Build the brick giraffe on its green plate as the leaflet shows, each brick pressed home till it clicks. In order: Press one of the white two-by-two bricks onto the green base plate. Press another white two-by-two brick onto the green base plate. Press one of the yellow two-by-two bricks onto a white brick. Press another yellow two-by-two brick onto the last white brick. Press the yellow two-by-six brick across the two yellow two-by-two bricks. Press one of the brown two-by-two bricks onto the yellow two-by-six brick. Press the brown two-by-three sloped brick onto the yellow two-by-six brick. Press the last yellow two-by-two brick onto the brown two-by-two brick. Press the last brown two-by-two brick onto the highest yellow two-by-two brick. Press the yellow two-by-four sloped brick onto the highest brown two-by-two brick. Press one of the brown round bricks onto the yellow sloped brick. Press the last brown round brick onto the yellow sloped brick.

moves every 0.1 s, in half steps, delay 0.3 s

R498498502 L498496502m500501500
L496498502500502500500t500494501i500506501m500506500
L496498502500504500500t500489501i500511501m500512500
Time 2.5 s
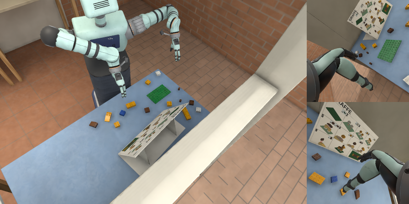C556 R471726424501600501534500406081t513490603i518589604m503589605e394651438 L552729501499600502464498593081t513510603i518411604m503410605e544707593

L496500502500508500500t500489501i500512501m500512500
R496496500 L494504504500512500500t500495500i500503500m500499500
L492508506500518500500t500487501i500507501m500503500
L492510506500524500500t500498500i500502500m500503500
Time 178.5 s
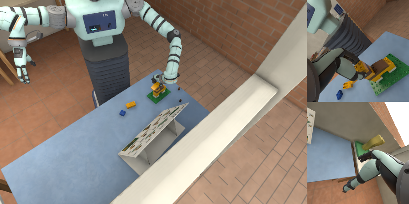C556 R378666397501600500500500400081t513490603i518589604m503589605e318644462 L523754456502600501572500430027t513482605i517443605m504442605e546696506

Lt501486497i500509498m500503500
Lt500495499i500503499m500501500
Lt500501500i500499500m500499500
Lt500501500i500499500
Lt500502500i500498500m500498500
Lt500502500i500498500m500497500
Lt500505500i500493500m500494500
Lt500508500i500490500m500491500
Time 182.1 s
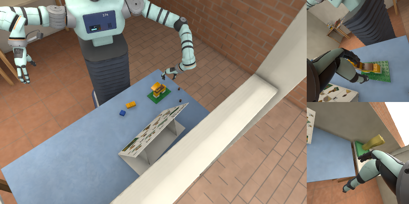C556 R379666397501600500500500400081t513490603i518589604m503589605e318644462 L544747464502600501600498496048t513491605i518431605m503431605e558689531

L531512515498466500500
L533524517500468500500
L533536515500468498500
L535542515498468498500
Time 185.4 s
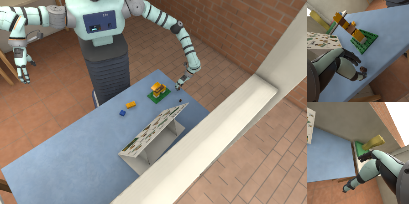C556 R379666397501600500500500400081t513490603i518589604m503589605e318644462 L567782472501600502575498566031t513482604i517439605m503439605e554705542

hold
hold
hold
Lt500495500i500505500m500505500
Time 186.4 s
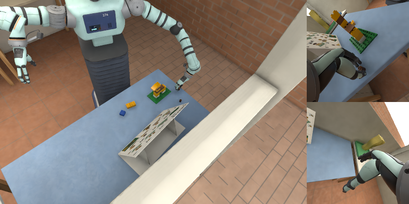C556 R379666397501600500500500400081t513490603i518589604m503589605e318644462 L567783472501600502575498566019t513477605i517445606m503444605e554706542

Lt500498500i500506500m500506500
Lt500496499i500503499m500501499
Lt500491497i500504498m500501498
Lt501487496i500505497m500502498
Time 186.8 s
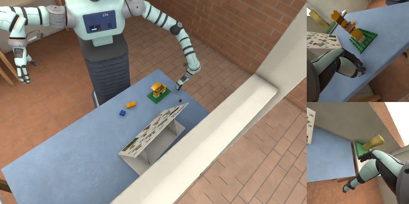C556 R379666397501600500500500400081t513490603i518589604m503589605e318644462 L567783472501600502575498566010t513473605i518451606m503449606e554706542

Lt501489496
Lt501491497m500505498
L498492502t500494498i499503499
L498488502m501505498
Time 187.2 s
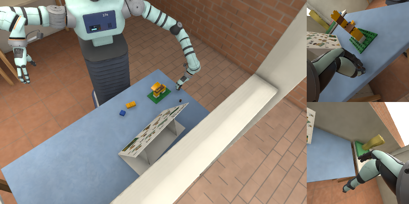C556 R379666397501600500500500400081t513490603i518589604m503589605e318644462 L567783472501600502575498566007t513471604i518453605m503449605e554706542

L498478502
L498464502
L496450502
L494438500e517458517
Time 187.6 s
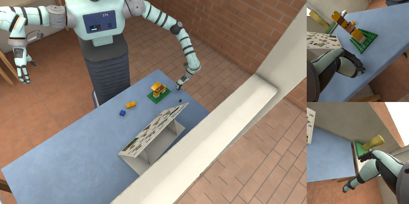C556 R379666397501600500500500400081t513490603i518589604m503589605e318644462 L567782472501600502575498566008t513471604i517452605m503449605e555705543

L486428497
L474424491500498502500t500492498i500504499
L464422489t500491497i500505498m500505498
L457422486500498502500t500490497
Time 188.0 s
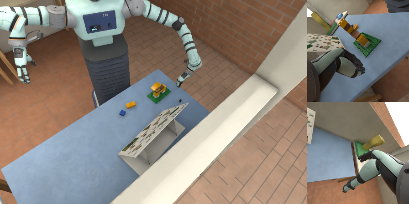C556 R379667397501600500500500400081t513490603i518589604m503589605e318645462 L566770472502600502575497566008t513471604i517452605m504449605e558696547

L451426484m500506498
L449434486500498502500i500504499
L441448482
L429466477500496500500
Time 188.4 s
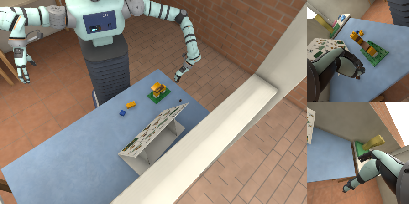C556 R379666397501600500500500400081t513490603i518589604m503589605e318645462 L558754469502600502574497567007t513471604i518453605m503449605e560686550

L423476475e501490482
L419482475498498502500
L423486475498496502500
L431490479
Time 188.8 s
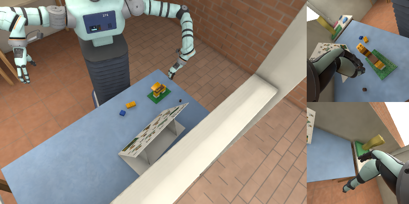C556 R379666397501600500500500400081t513490603i518589604m503589605e318644462 L544744464502600502572497569007t513471604i518453605m503449606e561681549

L447496484500498502500
L464508491
L480514497t500494499i499502500m501505498
L492514502
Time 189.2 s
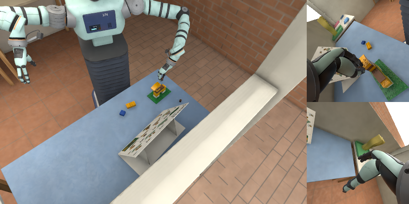C556 R379667397501600500500500400081t513490603i518589604m503589605e318644462 L528742459502600502571498571007t513471604i518454605m503449606e561683543

L500508504t501493498i499502499
L502502502
hold
hold
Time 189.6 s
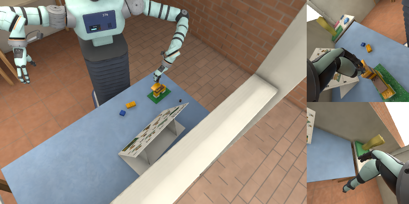C556 R379666397501600500500500400081t513490603i518589604m503589605e318644462 L524746458501600502571498571007t513471605i518453606m504449606e560685542

hold
L498498502
L498500504
hold
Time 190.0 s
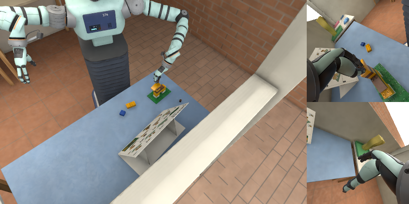C556 R379666397501600500500500400081t513490603i518589604m503589605e318644462 L524746458501600502571498571007t514471605i518453605m504449606e560685542

L500500502
hold
L498500502
hold
hold
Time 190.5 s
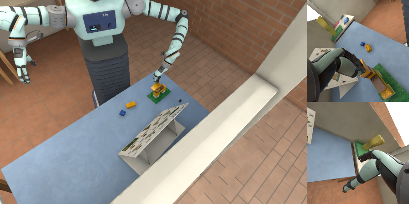C556 R379666397501600500500500400081t513490603i518589604m503589605e318644462 L524746458501600502571498571007t514471605i518453605m504449606e560686542

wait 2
L500498500
L500500500
hold
L498500504t499493498m500506497
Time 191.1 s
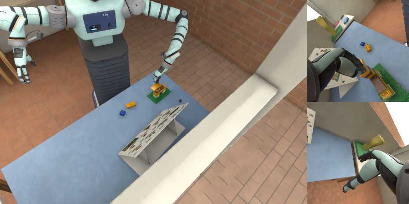C556 R379666397501600500500500400081t513490603i518589604m503589605e318644462 L524747458501600502571498571007t514471605i518453605m504449606e560686542

L498502504
L500502502
Lt500492498
L500502502t500491497i500503499
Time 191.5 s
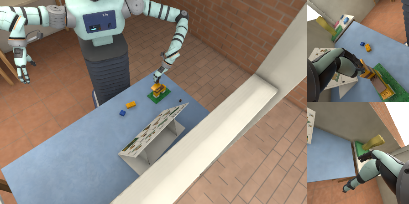C556 R378666397501600500500500400081t513490603i518589604m503589605e318644462 L524747458501600501571498571007t513471605i517453605m503450605e560686542

Lt500490497m501506498
hold
hold
L500500502
